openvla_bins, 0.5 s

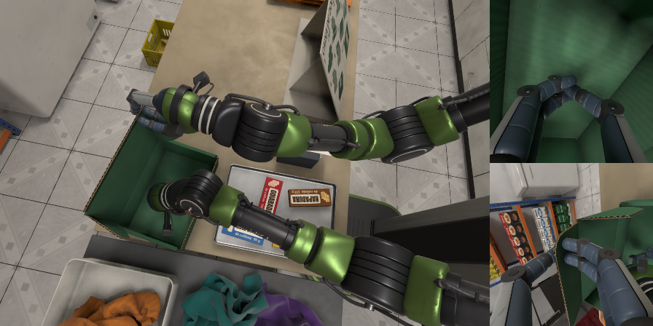R -191 -90 494, -78 -4 62, 54 46 71, 0, tips 0 -19 144, 12 -3 143, -12 -3 143. L -205 110 706, -22 25 94, -97 -9 -20, 0, tips 0 -1 141, 12 -2 143, -12 -1 145. Base. Camera 727, 5 -34 -94

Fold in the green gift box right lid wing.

133 132 133 128 124 130 0 128 128 128 128 128 128 128 128 128 128 128 128 128 128 128 0 128 128 128 128 128 128 128 128 128 128 128 128
